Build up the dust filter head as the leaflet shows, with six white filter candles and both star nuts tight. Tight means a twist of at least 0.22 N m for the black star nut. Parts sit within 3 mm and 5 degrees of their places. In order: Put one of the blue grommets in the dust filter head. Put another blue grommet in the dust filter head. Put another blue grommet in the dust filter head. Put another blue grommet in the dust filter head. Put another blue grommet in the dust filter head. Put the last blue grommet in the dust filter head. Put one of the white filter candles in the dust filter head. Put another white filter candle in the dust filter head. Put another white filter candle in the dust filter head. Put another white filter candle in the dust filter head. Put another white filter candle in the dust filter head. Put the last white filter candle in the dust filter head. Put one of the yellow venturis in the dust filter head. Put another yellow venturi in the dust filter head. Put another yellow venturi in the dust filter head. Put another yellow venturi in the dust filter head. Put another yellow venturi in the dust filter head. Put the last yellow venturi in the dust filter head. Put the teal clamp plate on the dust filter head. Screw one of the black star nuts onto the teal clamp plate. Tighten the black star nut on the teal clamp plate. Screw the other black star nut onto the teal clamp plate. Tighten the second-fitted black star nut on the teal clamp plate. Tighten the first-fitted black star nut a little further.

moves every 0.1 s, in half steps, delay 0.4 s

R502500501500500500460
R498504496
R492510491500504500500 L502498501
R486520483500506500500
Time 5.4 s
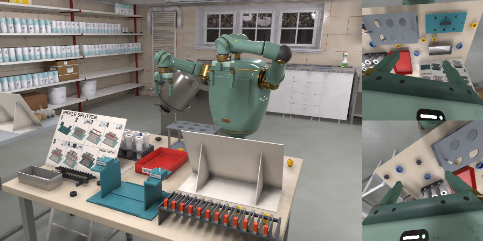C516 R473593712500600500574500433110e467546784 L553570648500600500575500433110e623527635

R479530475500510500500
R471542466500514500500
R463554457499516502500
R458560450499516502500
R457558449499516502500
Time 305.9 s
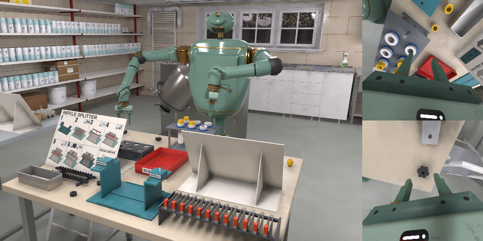C516 R404654750500600500400500493056e429544790 L540609650488599505490504401048e616542642

L545528462499534507500
L529546475499534507500
L512560489501530506500
L500568500500520503500
L492570506499510502500
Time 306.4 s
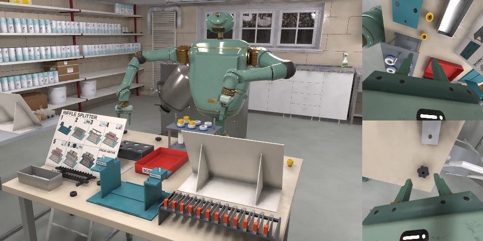C516 R404654750500600500400500493056e429544790 L555611638483598510458503409048e634547645

L490570510
L490568510
L488568511
L487566513
L490560512
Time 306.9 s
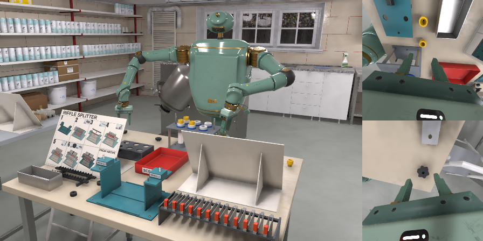C516 R404654750500600500400500493056e429544790 L557629636482597514441501420048e634557647

L491554511
L494544508
L493534505
L495524503
L496516502
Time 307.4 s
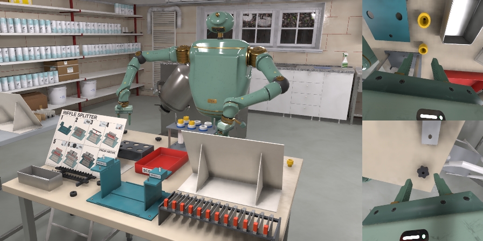C516 R404654750500600500400500493056e429544790 L554647639483597514441501419048e629568650

hold
hold
hold
L499514502
L496528502
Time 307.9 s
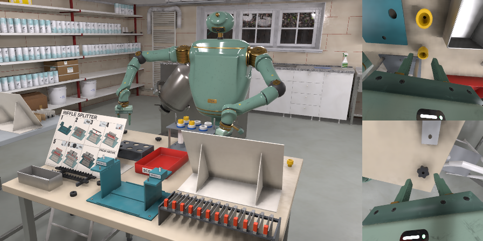C516 R404654750500600500400500493056e429544790 L552655640482597514441501419048e625573652

L496532502
L496530502499500502500
L497524503
L499514502
L500506500
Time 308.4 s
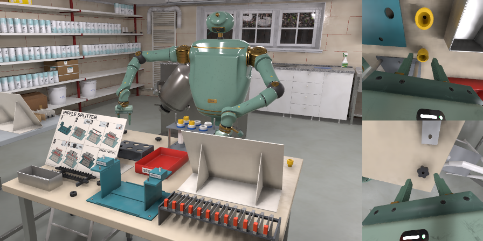C516 R404654750500600500400500493056e429544790 L551659640482597514441501419048e624575652

L502502501
hold
hold
L500500500500498500496
hold
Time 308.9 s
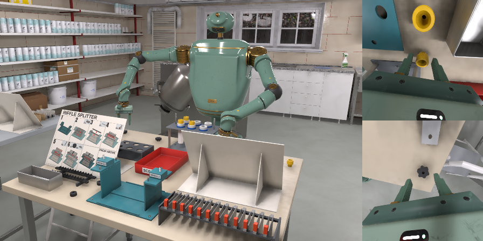C516 R404654750500600500400500493056e429544790 L551664641482597513441500419048e622578654

hold
L502498501500500500496
hold
L500500500500502500496
L500500500
L500500500500500500496
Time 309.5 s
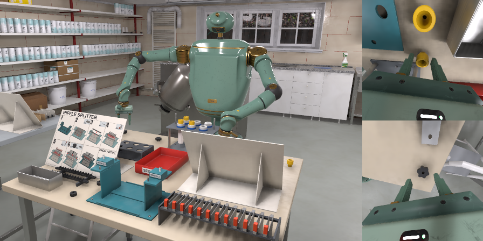C516 R404654750500600500400500493056e429544790 L551664641482597513442500419044e622578654

hold
L500498500499500502496
hold
L502500501500500500496
hold
